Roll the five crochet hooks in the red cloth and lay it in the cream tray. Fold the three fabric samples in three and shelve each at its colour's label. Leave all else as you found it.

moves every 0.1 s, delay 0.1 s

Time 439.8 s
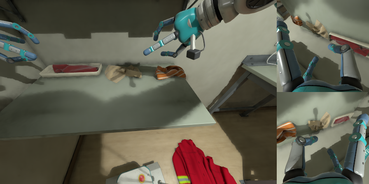C544 R518524335441564549451424541040t500473623i595500610m500527623r404500609e620490292 L413524326551564557458577452040t500527623i596500608m500474623r404500609e378513227 E485545

R501518499e500523499 L500518500e499519501
R500518499e500523499 L500518499e499519500
R500517499e499523500 L500517499e498519500
R500519500e500524499 L500519499e498519500
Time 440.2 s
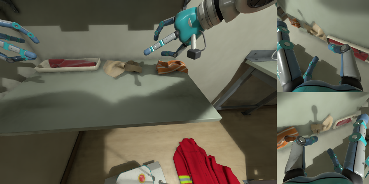C544 R518524335441565549451424541040t500473623i595500610m500527623r404500609e620491292 L414523326551564557458577452040t500527623i596500608m500474623r404500609e378512227 E485545

R500518500e500524499 L500518499e498519500
R500517500e500524499 L500518499e498518500
R501516499e500523499 L500516499e497517501
R501513499e500521501 L501512499e496516502
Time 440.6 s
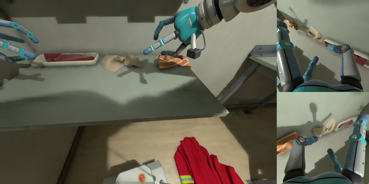C544 R518523335441564549451424541040t500473623i595500610m500527623r404500609e619493291 L414523326551564557458577452040t500527623i596500608m500474623r404500609e377511227 E485545

R500508499e500517501 L501508500e497512502
R500503499e499511500 L500503500e498505501
R500500499e499505499
hold
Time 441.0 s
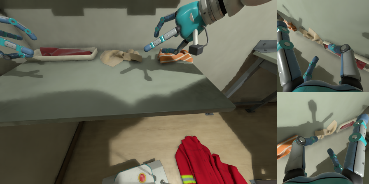C544 R518521335441565549451424541040t500473623i595500610m500527623r404500609e619493291 L414521326551564557458577452040t500527623i596500608m500474623r404500609e376510227 E485545

hold
hold
hold
R495502504499503499500t500502499i501500499m500497499
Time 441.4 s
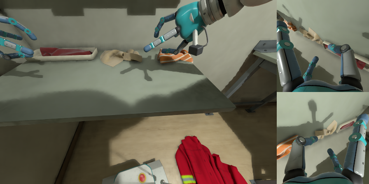C544 R518521335441565549451424541040t500473623i595500610m500527623r404500609e619494291 L414521326551564557458577452040t500527623i596500608m500474623r404500609e375510227 E485545

R489507510497506497500t500507498i500500499m500489497r501500501
R483512515496509496500t500502500i502500499m500496499r500500499
R479517518495511495500t500510496i500500499m500486494r502500502
R477519520496511495500t500500502i503500497m500501502r499500499
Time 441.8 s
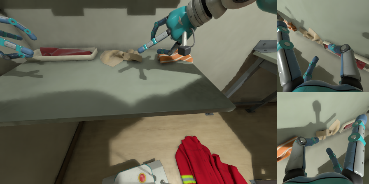C544 R514525339447568551452427548030t500478622i593500611m500521621r404500609e612498295 L414521326551564557458577452040t500527623i596500608m500474623r404500609e376510227 E485545

R477520521497509496500t500504499i500500499m500494498r499500499
R478522521498507498500t500497503i502500498m500505504r498500498
R480522521499505499500t500498501m500504502r498500498
R482522520i501500500
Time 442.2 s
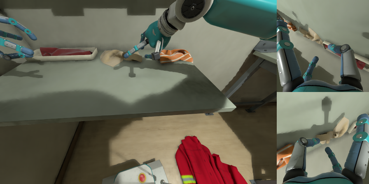C544 R504535349459574553455432558023t500481622i594500609m500517621r406500610e595504301 L414521326551564557458577452040t500527623i596500608m500474623r404500609e376510227 E485545

R484521519r497500497
R488518515i501500500
R492514511
R496506506r497500497
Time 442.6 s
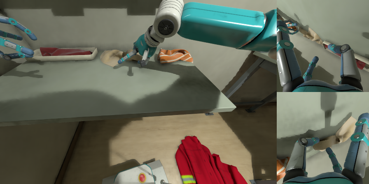C544 R497545357460574554456433560030t500478623i596500609m500522623r406500610e586507302 L414521326551564557458577452040t500527623i596500608m500474623r404500609e376510227 E485545

R498500501
hold
hold
hold
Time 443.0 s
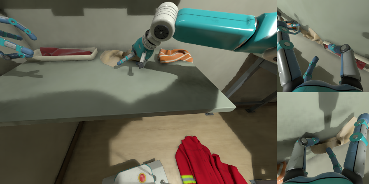C544 R496547358460574554456433559030t500478623i596500609m500522623r406500610e584508302 L414521326551564557458577452040t500527623i596500608m500474623r404500609e376510227 E485545

hold
R501498500
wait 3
R499498501
R499499503
R498500504
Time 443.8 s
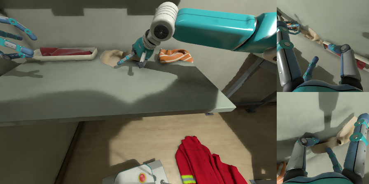C544 R495547359460574554456433559030t500478623i596500609m500522623r406500610e584508302 L414521326551564557458577452040t500527623i596500608m500474623r404500609e376510227 E485545

R499500506
R499500506
R499499506
R499498506
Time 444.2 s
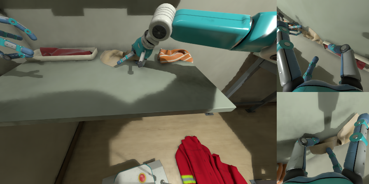C544 R495547362460574554456433559030t500479623i596500609m500522623r406500610e582507303 L414521326551564557458577452040t500527623i596500608m500474623r404500609e376510227 E485545

R500498507
R501498507
R502498507
R502498506
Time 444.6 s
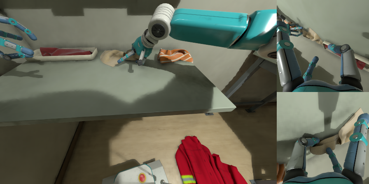C544 R495547365460574554456433559030t500479623i596500609m500522623r406500610e581506303 L414521326551564557458577452040t500527623i596500608m500474623r404500609e376510227 E485545

R502498504
hold
hold
hold
R500498501t500501500m500499500r498500498
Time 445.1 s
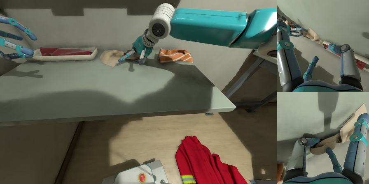C544 R495547367460574554456433559030t500478623i596500609m500522623r406500610e581506304 L414521326551564557458577452040t500527623i596500608m500474623r404500609e376510227 E485545

R500497502t500511495i499500500m500483492r499500499
R500497502t500522488i497500503m500469481r502500501
R500497502t500527482i495500504m500463471r504500503
R500496502t500519487i494500505m500474480r505500504
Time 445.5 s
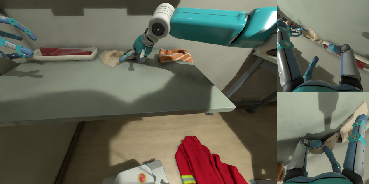C544 R496547368460574554456433560000t500491617i593500612m500504615r408500612e581506304 L414521326551564557458577452040t500527623i596500608m500474623r404500609e376510227 E485545

R499496502t500515490i494500504m500480484r504500503
Ri495500504r502500502
Rt500517489i496500503m500479483r502500501
Rt500518488i495500503m500478482
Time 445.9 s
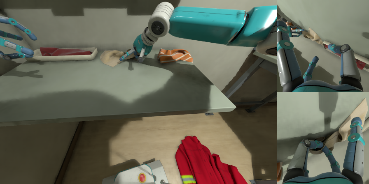C544 R495547369460574554456433560000t500491618i587500616m500504615r414500617e580505305 L414521326551564557458577452040t500527623i596500608m500474623r404500609e376510227 E485545

Rt500519487i498500501m500476482r501500501
R500498500t500520486m500475481r503500502
Rt500521485i498500501m500474479r504500502
Rt500523484i496500502m500474478r502500501
Rm500473477r501500500
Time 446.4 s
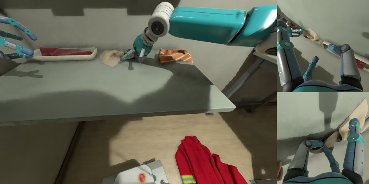C544 R495547369460574554456433559000t500491620i584500618m500503617r417500619e580505305 L414521326551564557458577452040t500527623i596500608m500474623r404500609e376510227 E485545

Rt500523482i496500502m500473475r502500501
Rt500523481i497500502m500472474
Rt500524481i497500501r504500502
R501496499
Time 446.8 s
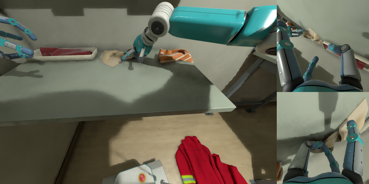C544 R495547369460574554456433559000t500492621i579500621m500504619r420500620e580505305 L414521326551564557458577452040t500527623i596500608m500474623r404500609e376510227 E485545

R501494498i499500500
R501491498i498500501r502500501
R500488497
R500486497
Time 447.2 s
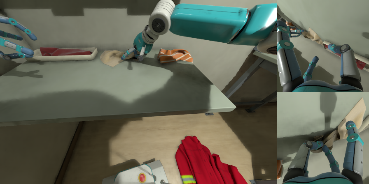C544 R495544368460574554456433559000t500492621i577500621m500504619r423500621e581504305 L414521326551564557458577452040t500527623i596500608m500474623r404500609e376510227 E485545

R501485497r501500500e504492504
R501485496
R501486496r501500500
R500486496
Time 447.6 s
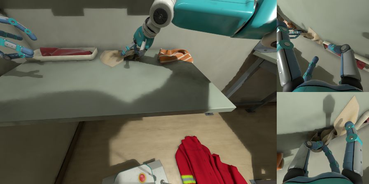C544 R496539367460574554456433559000t500492621i575500622m500504619r424500622e582502306 L414521326551564557458577452040t500527623i596500608m500474623r404500609e376510227 E485545

R500486496
R500486497
R501489498
R500492498
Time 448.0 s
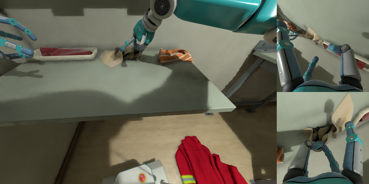C544 R496534366460574554456433559000t500492621i575500622m500504619r425500622e583500307 L414521326551564557458577452040t500527623i596500608m500474623r404500609e376510227 E485545

hold
hold
hold
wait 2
R501493494
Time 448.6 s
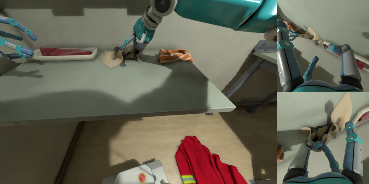C544 R495533366460574554456433559000t500492621i575500622m500504619r425500622e583500307 L414521326551564557458577452040t500527623i596500608m500474623r404500609e376510227 E485545

R501486488501499500500
R501479481502498501500
R502474476502497502500
R502472475502497502500
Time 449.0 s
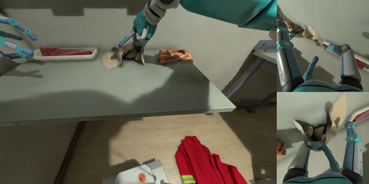C544 R496527360458573554455431557000t500492621i575500622m500504619r425500622e585499307 L414521326551564557458577452040t500527623i596500608m500474623r404500609e376510227 E485545

R501471476502497501500
R501471476502497502500
R502471476502497502500
R503471475503497502500
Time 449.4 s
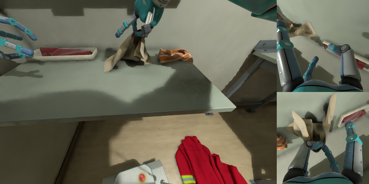C544 R496515349454570555455428553000t500492621i575500622m500504619r425500622e589497307 L414521326551564557458577452040t500527623i596500608m500474623r404500609e376510227 E485545

R502470475503496503500e508490502
R502471476503496503500e508488503
R502470476503496503500e506491502
R502470476504496504500e504493501
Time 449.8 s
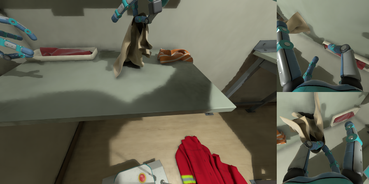C544 R497502339448565555455424547000t500492621i575500622m500504619r425500622e593493308 L414521326551564557458577452040t500527623i596500608m500474623r404500609e375510227 E485545

R502472476504497504500
R502477479503497503500
R501484485502498502500
R501491492501499501500
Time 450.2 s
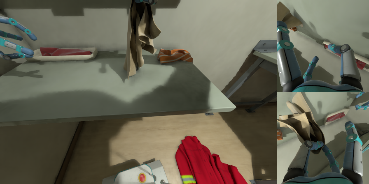C544 R498492329442559556457420541000t500493621i575500622m500504619r425500622e594490309 L414521326551564557458577452040t500527623i596500608m500474623r404500609e376510227 E485545

hold
hold
hold
R500497499
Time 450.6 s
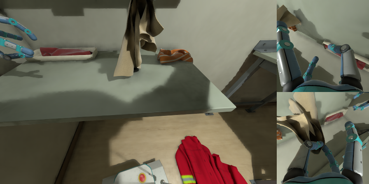C544 R498491328441559556457419541000t500493621i575500622m500504619r425500622e594489309 L414521326551564557458577452040t500527623i596500608m500474623r404500609e376510227 E485545

R500495499e500498499 L500495499e499495500
R500491499e500496498 L500490499e499490500
R501487499e500492497 L500485499e499485500
R501483499e499488497 L501482499e499482500
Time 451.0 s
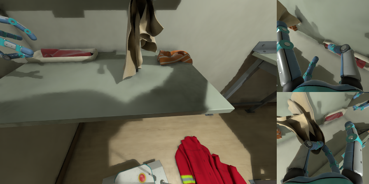C544 R498491328441559556457419541000t500493621i575500622m500504619r425500622e594491309 L414521326551564557458577452040t500527623i596500608m500474623r404500609e375510227 E485545

R500478499e499484498 L500478499e499478500
R500474499e498481499 L500474499e499476500
R500471499e498479500 L500471499e498475501
R500474499e498480499 L501474499e499477501
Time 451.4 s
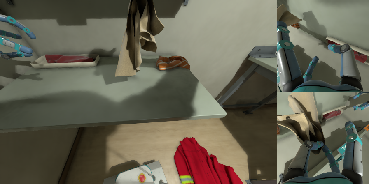C544 R498490328441559556457419541000t500493621i575500622m500504619r425500622e593492308 L414520326551564558458577452040t500527623i596500608m500474623r404500609e375509227 E485545

R500477499501500500500e500481498 L500478500e500478500
R500477499e500481498 L500478500e500478500
R500476499e500480499 L500476499e500478500
R500479500t500523482e500481498 L500478499e500479499
